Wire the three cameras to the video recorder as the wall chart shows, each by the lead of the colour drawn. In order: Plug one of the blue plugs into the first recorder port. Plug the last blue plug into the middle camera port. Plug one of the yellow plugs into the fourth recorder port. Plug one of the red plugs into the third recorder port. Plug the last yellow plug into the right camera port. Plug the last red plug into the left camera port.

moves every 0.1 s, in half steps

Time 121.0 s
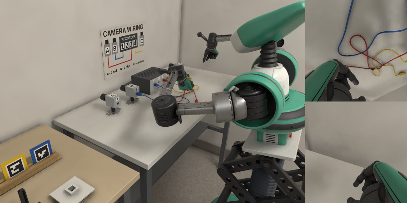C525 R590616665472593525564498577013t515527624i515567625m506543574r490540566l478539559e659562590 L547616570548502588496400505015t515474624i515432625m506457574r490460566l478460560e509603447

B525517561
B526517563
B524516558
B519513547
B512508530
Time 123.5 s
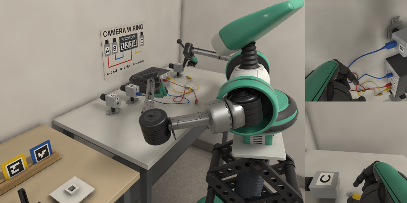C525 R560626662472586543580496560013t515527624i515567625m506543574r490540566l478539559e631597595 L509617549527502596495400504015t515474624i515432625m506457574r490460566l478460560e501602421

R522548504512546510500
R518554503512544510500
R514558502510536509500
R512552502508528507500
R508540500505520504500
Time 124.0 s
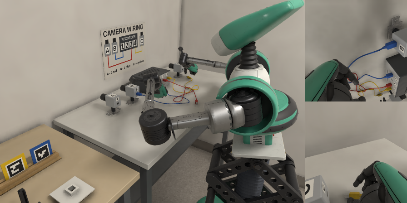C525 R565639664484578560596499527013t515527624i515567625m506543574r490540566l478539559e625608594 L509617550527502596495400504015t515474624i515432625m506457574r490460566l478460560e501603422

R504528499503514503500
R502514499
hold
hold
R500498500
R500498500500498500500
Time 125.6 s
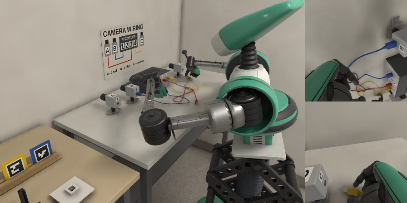C525 R566643663468577555587500550013t515527624i515567625m506543574r490540566l478539559e637606591 L509617549527502596495400504015t515474624i515432625m506457574r490460566l478460560e501603421

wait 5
R500498500
hold
hold
R500500500
hold
R500500500
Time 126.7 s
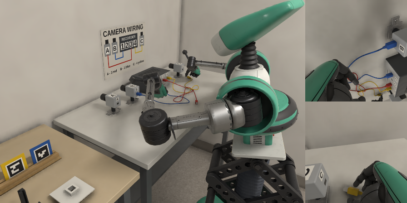C525 R566643663467577555586500552013t515527624i515567625m506543574r490540566l478539559e638607591 L509617549527502596495400504015t515474624i515432625m506457574r490460566l478460560e501603422

R501502502501498498500
R500506506
R502508509
R502508509
R502508507
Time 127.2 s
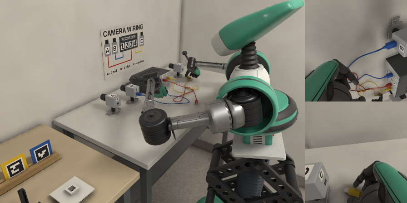C525 R566645664467577554585500552013t515527624i515567625m506543574r490540566l478539559e638607591 L509617549527502596495400504015t515474624i515432625m506457574r490460566l478460560e501603422

R502508507502500501500
R502508507e502494501
R502508507
R500508506500498500500
R501510504
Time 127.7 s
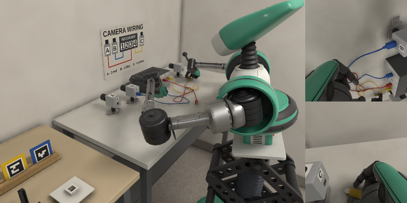C525 R567647666466577555585499553013t515527624i515567625m506543574r490540566l478539559e638606591 L509617549527502596495400504015t515474624i515432625m506457574r490460566l478460560e501602421

R501512502
R500512500
R500510500
R500508500t500502500i500498500
hold
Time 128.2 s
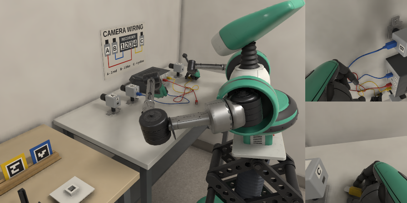C525 R567649666466576555585499553012t516527624i515567626m506543574r490540566l478539559e638606591 L509617549527502596495400504015t515474624i515432625m506457574r490460566l478460560e501602421

R500504500t500507498i501493498m500500499r500500499
R499500502t500513496i502486496m500500497r500500497l501500497
Rt500517495i502483495
R500498500i502487496m500500497r500500497
Rm500500497r500500497l501501498
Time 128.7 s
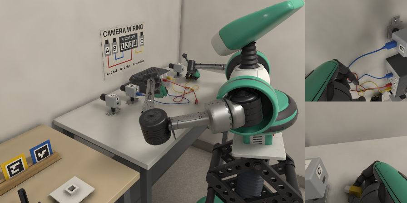C525 R566649667466577555585499553004t516533623i516560624m506543571r490540563l479539556e638606591 L509617550527502596495400504015t515474624i515432625m506457574r490460566l478460560e501603422

Rt501514496i502488496m500500497l501501498
Rm500500497r500500497l500500498
Rt500506499i500495499m500500497r500500497l500500498
Rt500504499i500497499m500500497l500500498
R500494500i500496499m500500497r500501498l500501498
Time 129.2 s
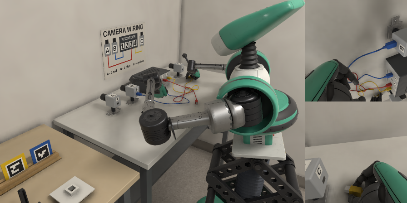C525 R567649666466577555585499553004t515533624i516561625m506543566r490540559l479540553e638606591 L509617549527502596495400504015t515474624i515432625m506457574r490460566l478460560e501602422

R500486500m500501498
R500468500t501506499i501494499m500501498l500501499
R501446498m500501499r500501499
R501446498
R501470498
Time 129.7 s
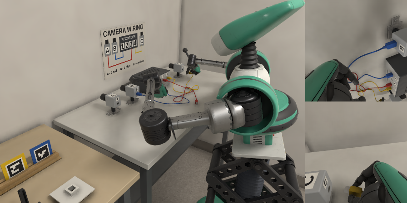C525 R566639666466577555585500553005t515533624i516560625m506544564r490542557l478541552e638606591 L509617549527502596495400504015t515474624i515432625m506457574r490460566l478460560e501602422

Rt500507498i500493498r499501499
hold
hold
R499496504503492497500t501507498
R498494508507482492500
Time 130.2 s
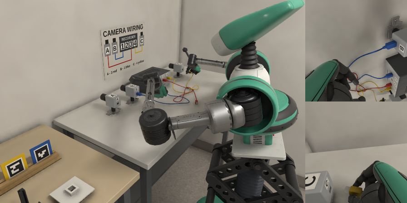C525 R566639667465576554583497556005t515533624i516560625m506544564r490542557l478541552e638606591 L509617549527502596495400504015t515474624i515432625m506457574r490460566l478460560e501602422

R499494510512474487500
R499494510515468486500
R497494510515468486500t501508498i501492498
R497494510512474489500e520506487
R498496506509482492500t501507498i501493498
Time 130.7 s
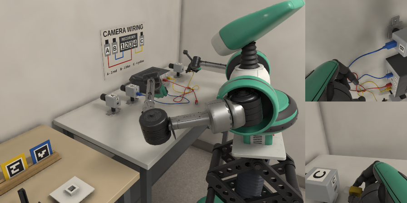C525 R565637669461575553565482574004t515533624i516560625m506544564r490542557l478541552e644610587 L509617549527502596495400504015t515474624i515432625m506457574r490460566l478460560e501602421

R499498504506488495500
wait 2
R500498500
hold
R500498500
R491498503502498501500
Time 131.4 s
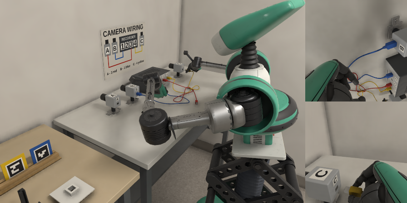C525 R565637670460575553562480576005t515532624i516560625m506544564r490542557l478541552e645610587 L509617549527502596495400504015t515474624i515432625m506457574r490460566l478460560e501602421

R483498508505496504500
R483498508
R489500507502498501500
R492498506
R492498506
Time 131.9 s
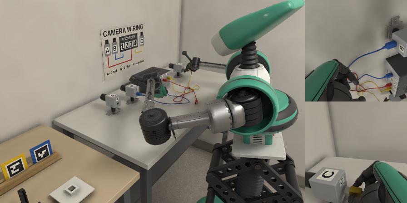C525 R562637672458573554560478577005t515532624i516560625m506544564r490542557l478541552e643608588 L509617549527502596495400504015t515474624i515432625m506457574r490460566l478460560e501602422

R493498504
R494500505
R494500505
R493498504
hold
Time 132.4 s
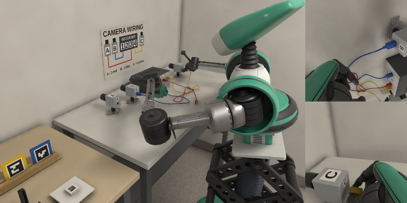C525 R560637673458573554561479577004t514533624i516560625m506544564r490542557l478541552e641606590 L509617549527502596495400504015t515474624i515432625m506457574r490460566l478460560e501602422

Rt502509498i501492498
R498498501t503511497i502490497r500501499
Rt503512497i502488496m500501499
Rt504516495i503484494r500501500
R493500502t505526489i505475488m500500501
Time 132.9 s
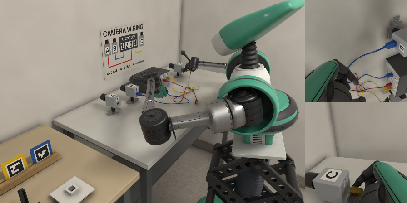C525 R560637673458573554561479577004t514534624i516560625m506545563r490543556l478541552e641606590 L509617549527502596495400504015t515474624i515432625m506457574r490460566l478460560e501602421

R491502503t506531486i506470485m500500501
R487502502t506531486
R485502502i506469484m500500499r500500499l500500499
R484502504e491480510
R482502503
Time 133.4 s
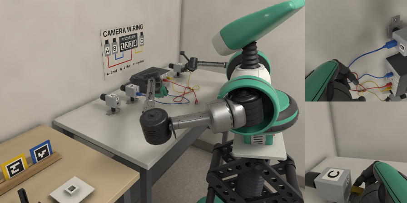C525 R559638673458573554561479576002t514535623i516560625m507545563r490543556l478541551e640604591 L510617549528502596495400504015t515474624i515432625m506457574r490460566l478460560e501602422

R482502503
R482500505
R481502507
R481500509
R481500509
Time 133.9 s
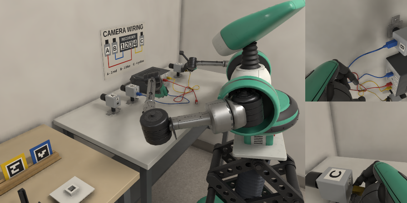C525 R558638674458573554561479576001t511537622i515562625m507545563r490543556l478541551e638601592 L510616549528502596495400504015t515474624i515432625m506457574r490460566l478460560e501603422

R483502508
R491500503
R497498503
R501496502
R502494501
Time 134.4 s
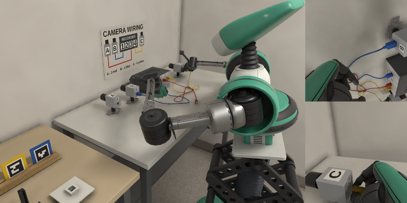C525 R558637674458573553561479577001t512537623i516561625m507545563r490543556l478541551e639604591 L509617549527502596495400504015t515474624i515432625m506457574r490460566l478460560e501603421

Rt507528487i506468484
R499496502
hold
hold
R500500500500500500500 B500500500
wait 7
Rt505527488i506470485
Rt502514496i502485495
Rt500499500i500500501
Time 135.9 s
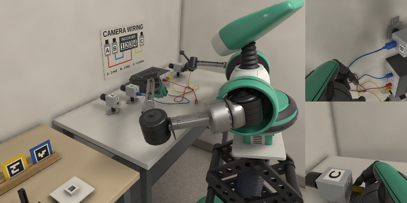C525 R558637674457573553561479577001t512536623i515561625m507545563r490543556l478541551e640604591 L509617549527502596495400504015t515474624i515432625m506457574r490460566l478460560e501603421

Ri500501500
Rt501499500i500501500
Rt501498500i500501499
Rt500497500i500503500
Rt502492500i500506499m500500502r500499502l501498502
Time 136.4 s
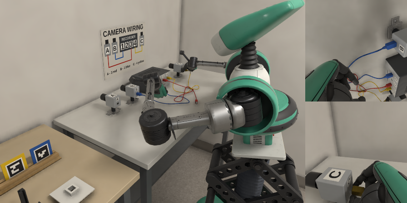C525 R558637674458573553561479577006t512533623i515564626m507545563r490543556l478541551e640604591 L509617549527502596495400504015t515474624i515432625m506457574r490460566l478460560e501603421

Rt502493501i500504500m500499507r500498506l501498505
Rm500500506r500499505l500499504
Rt502498501m500500506r500499503l500501504
R502496499495500503500i500499500m500501504r500498503l500500504
R507492498490498505500m500500502r500498504l501499504
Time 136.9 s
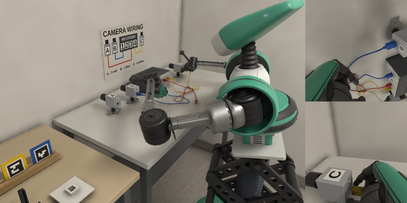C525 R558637674457573553560479577015t514526624i515569626m507544570r490541561l478540556e640605591 L509617549527502596495400504015t515474624i515432625m506457574r490460566l478460560e501603421

R511490499487496509500m500500502r500499503
R511492499484494512500m500500502r500500502
R509494498482496511500r500501501
R508496500483496509500r500501501
R504496501488496507500m500499501r500501501
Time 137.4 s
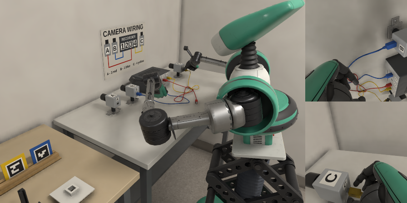C525 R560636673450576542559495581015t515526624i515568626m507544573r490540565l479539559e642609588 L509617549527502596495400504015t515474624i515432625m506457574r490460566l478460560e501603421

hold
hold
Ri500499500
Rt500505500i500495500
Ri500495500
Ri500494500
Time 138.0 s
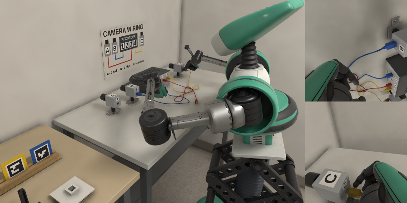C525 R560635673447576538558500581010t515529624i515564626m507543574r490540566l479539559e642610588 L509617549527502596495400504015t515474624i515432625m506457574r490460566l478460560e501603421

Rt500504500i500494500
Rt500504500i501494500
Rt500504500i501494500
Rt500506498i501492497
R501500498t501518493i503480491m500500498r500500498l500501498
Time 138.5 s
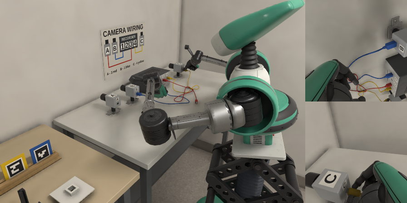C525 R560635673447576538558499581004t515532625i516559626m507543574r490540566l479539559e642610588 L509617549527502596495400504015t515474624i515432625m506457574r490460566l478460560e501603421

Rt503530486i506470484m500500497r500500497l501500497
Rt504532485i507469483l501500497
R498498499i506469484m500500497r500500497l501501497
R494500498m500500497r500500497l501500498
R490502499m500500497l500500498
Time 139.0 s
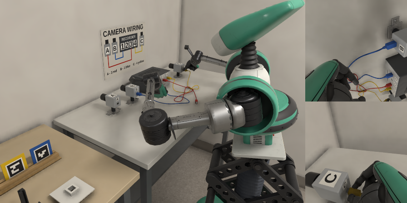C525 R560636673448576538558499581002t516534624i516559625m507544570r490540561l479540555e642610588 L509617549527502596495400504015t515474624i515432625m506457574r490460566l478460560e501603421

R487502500t503530486m500500497r500500497l500500498
R485502502
R485504502i506468483m500500497r500501497l500501498
R482504503
R480504504t505529487m500500497l500501498
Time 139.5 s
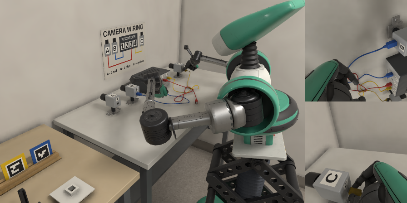C525 R559636673448576539559499581001t514535623i516560625m507544565r490541558l479540552e641608589 L510616549527502596495400504015t515474624i515432625m506457574r490460566l478460560e501603422

R479504506m500501498r499501499
R479504508
R479504506
Rt505529487m500501499r500501499l500501500
R489504501
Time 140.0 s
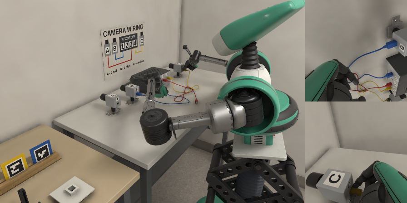C525 R558635674448576539559499581001t513536623i515560626m507545563r490542557l478541551e640607590 L510616549527502596495400504015t515474624i515432625m506457574r490460566l478460560e501603421

R498502499e505502497
R504502499e507504496
R506500500
R507498498
R504498499500500500500
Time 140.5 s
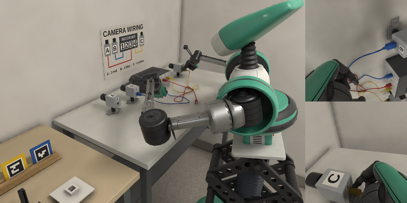C525 R559635674447576538558500582002t515535623i516560626m507546563r490542556l478542551e641608589 L509617549527502596495400504015t515474624i515432625m506457574r490460566l478460560e501603421

hold
R502498499
Rt503529487i506469484r500501499
R502498499t501514495i502484494
R500496500t500499500i501500500r500499500
R508488494i500501500r500499500
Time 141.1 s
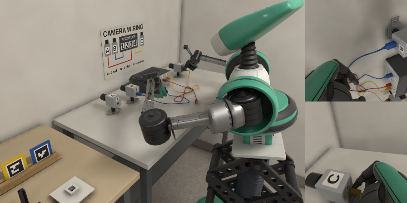C525 R559635674448576538558499581005t514533624i516560626m507546563r490542556l478542551e641608589 L509617549527502596495400504015t515474624i515432625m506457574r490460566l478460560e501603421

R521476485t500499500i500502500
R537460475t500499500i499502500
R548442466t500497500i500504500m500500501r500500501l500500501
R548430466t500494500i499506500m500498504r500498503l501498503
R540422470m500497506r500499506l501497504e517508486
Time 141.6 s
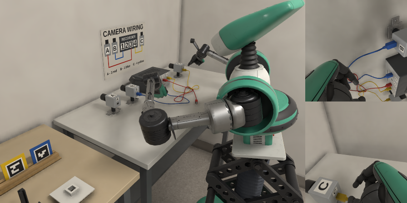C525 R568624668447576538558499581010t514530624i516564626m507545564r490541557l478541552e646614584 L509617549527502596495400504015t515474624i515432625m506457574r490460566l478460560e501603421

R532428478t500496501m499499505r500499504l500499504e510498495
R524438482m499500503r500500503l500499503e504496499
R519454487m500500502r500500502e502498501
R511468491t501500500m500500502r500500502l501500502
R508484494m500500502r500500502
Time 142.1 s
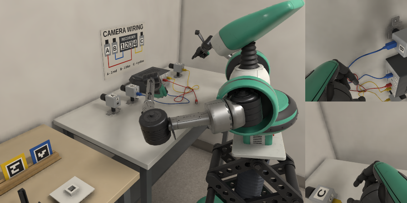C525 R574609663448576538558499581014t515526625i515568626m507543570r490540563l479539557e648614583 L509617549527502596495400504015t515474624i515432625m506457574r490460566l478460560e501603421

Rm500500502r500500502l500500502
Rm500500502r500500502l500500502
Rm500500502r500500502
Rm500500502
R500498500m500500502 B498502502
Rm500501502 B493509507
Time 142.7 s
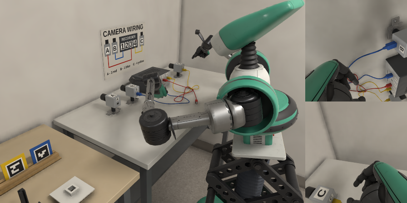C525 R574609663448576538558499581014t515526624i515568626m507543573r490540566l478539559e648614583 L509617549527502596495400504015t515474624i515432625m506457574r490460566l478460560e501603421

B487518515
B480526522
B474533528
B469539533
B467543536
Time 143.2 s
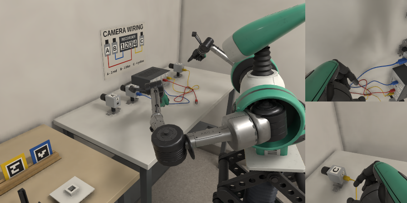C525 R562609639444576533550499587014t515526624i515568626m507544574r490540566l478539559e643614569 L508617520518502598494400503015t515474624i515432625m506457574r490460566l478460560e511603396

B465544538
B465544538
B466542536
B470538532
B475532527
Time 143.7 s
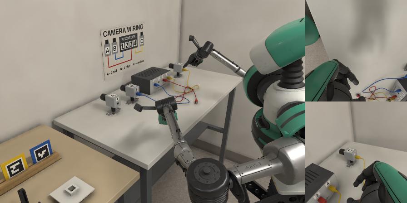C525 R550608606440576526539499592014t515526624i515568626m507544574r490540566l478539559e639614547 L512616481505502600494400502015t515474624i515432625m506457574r490460566l478460560e531603358

B481524521
B488516514
B495507506
hold
hold
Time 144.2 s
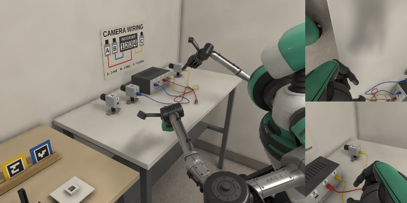C525 R547609598440576524536499593014t515526624i515568626m507544574r490540566l478539559e639614540 L513617472502502600494400502015t515474624i515432625m506457574r490460566l478460560e538603346

hold
hold
hold
hold
hold
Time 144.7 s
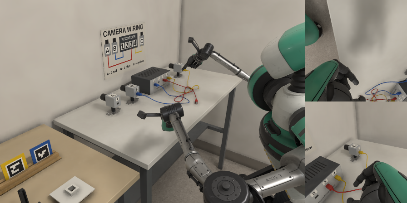C525 R547608598440576524536499593014t515526624i515568626m507544574r490540566l478539559e639614540 L513617472502502600494400502015t515474624i515432625m506457574r490460566l478460560e538603346

R506508493500490500500t500501500i500499500 L499500483503498503500
R511514484500476500500 L497500460507496506500
R518520476500462500500 L496500436511492512500
R521520473500452500500 L494500421516490517500
R523524471500446500500 L494502408519486520500
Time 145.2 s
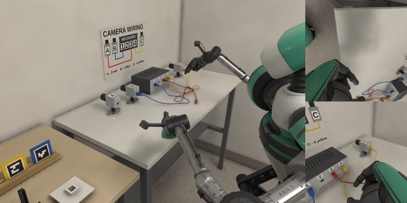C525 R550612594436576508512499599013t515527624i515567626m507544574r490540566l478539559e644621534 L512617460497495600502400495015t515474624i515432625m506457574r490460566l478460560e543605333

R521526473500442500500e533528466 L494502402522484523500e568510399
R521526473500440500500e529518473 L494502408520486523500e569504408
R520524475500438500500 L493502417519488520500e566500426
R518524476500438500500 L493502431514490515500
R516526475500438500500 L493502446511492512500
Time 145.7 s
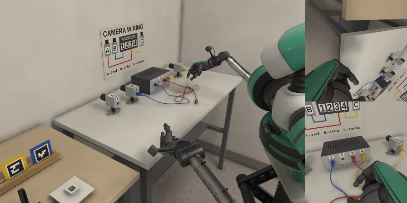C525 R556619585442577472456500590013t515527624i515567626m507544574r490540566l478539559e650626528 L510617437487476596522405479015t515474624i515432625m506457574r490460566l478460560e560606312

R516528475500438500500 L496502463507496506500
R514528475500438500500 L497502474503498503500
R512528474500438500500
R512532474500440500500 L499500496
R513534477500440500500
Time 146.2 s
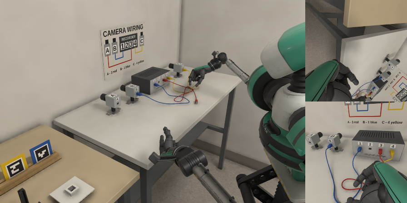C525 R560627577465576446416500554013t515527624i515567626m507544574r490540566l478539559e646625530 L509617432486474595525406477015t515474624i515432625m506457574r490460566l478460560e565606308

R513538477500440500500
R511540476502444501500
R509542478502450501500
R508544479501464498500
R509544484501476498500
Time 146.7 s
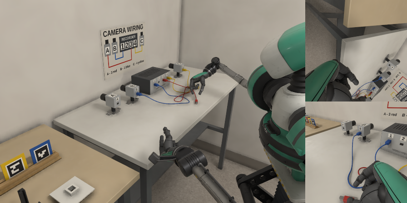C525 R564638571491576436401500514013t515527624i515567626m507544574r490540566l478539559e640622535 L509617432486474595525406478015t515474624i515432625m506457574r490460566l478460560e565606308

R508536488
R504526493500496500500
R501514496
hold
R500500500
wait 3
R501500498
